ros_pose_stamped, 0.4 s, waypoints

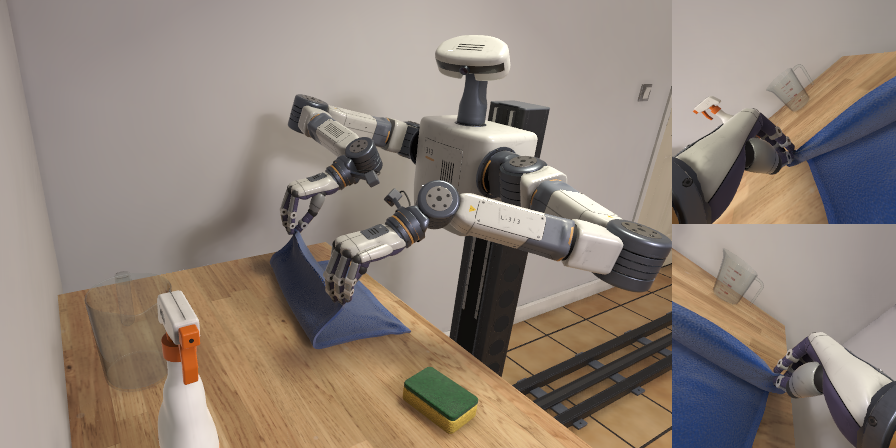R 563 65 112, 36 -2 -93, 93 -6 36, 0, tips 15 38 125, 23 53 126, 2 51 127, -13 47 122, -28 49 109. L 589 341 108, 36 -3 -93, -93 5 -36, 0, tips 15 -39 125, 23 -51 126, 4 -52 127, -13 -47 122, -28 -49 109. Camera 915 981 521, -41 -83 -38, -90 43 4
right_pose: {position: {x: 0.5629, y: 0.0654, z: 0.1118}, orientation: {x: 0.716, y: 0.673, z: 0.127, w: 0.132}}
right_gripper: {position: 0.0000}
right_thumb: {thumb_x: 0.0154, thumb_y: 0.0377, thumb_z: 0.1253}
right_index: {index_x: 0.0226, index_y: 0.0534, index_z: 0.1264}
right_middle: {middle_x: 0.0021, middle_y: 0.0506, middle_z: 0.1271}
right_ring: {ring_x: -0.0129, ring_y: 0.0470, ring_z: 0.1217}
right_little: {little_x: -0.0279, little_y: 0.0490, little_z: 0.1095}
left_pose: {position: {x: 0.5886, y: 0.3405, z: 0.1082}, orientation: {x: -0.674, y: 0.715, z: -0.136, w: 0.124}}
left_gripper: {position: 0.0000}
left_thumb: {thumb_x: 0.0147, thumb_y: -0.0388, thumb_z: 0.1248}
left_index: {index_x: 0.0225, index_y: -0.0511, index_z: 0.1259}
left_middle: {middle_x: 0.0037, middle_y: -0.0520, middle_z: 0.1273}
left_ring: {ring_x: -0.0127, ring_y: -0.0466, ring_z: 0.1220}
left_little: {little_x: -0.0279, little_y: -0.0487, little_z: 0.1091}

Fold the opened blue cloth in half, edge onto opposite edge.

right_pose: {position: {x: 0.4776, y: 0.0726, z: 0.0818}, orientation: {x: 0.698, y: 0.658, z: 0.192, w: 0.205}}
right_gripper: {position: 0.0004}
right_thumb: {thumb_x: 0.0170, thumb_y: 0.0588, thumb_z: 0.1175}
right_index: {index_x: 0.0204, index_y: 0.0411, index_z: 0.1215}
right_middle: {middle_x: 0.0043, middle_y: 0.0419, middle_z: 0.1226}
right_ring: {ring_x: -0.0129, ring_y: 0.0477, ring_z: 0.1216}
right_little: {little_x: -0.0278, little_y: 0.0493, little_z: 0.1094}
left_pose: {position: {x: 0.5033, y: 0.3478, z: 0.0782}, orientation: {x: -0.660, y: 0.697, z: -0.206, w: 0.192}}
left_thumb: {thumb_x: 0.0172, thumb_y: -0.0582, thumb_z: 0.1173}
left_index: {index_x: 0.0204, index_y: -0.0396, index_z: 0.1213}
left_middle: {middle_x: 0.0045, middle_y: -0.0438, middle_z: 0.1226}
left_ring: {ring_x: -0.0127, ring_y: -0.0465, ring_z: 0.1220}
left_little: {little_x: -0.0278, little_y: -0.0494, little_z: 0.1091}
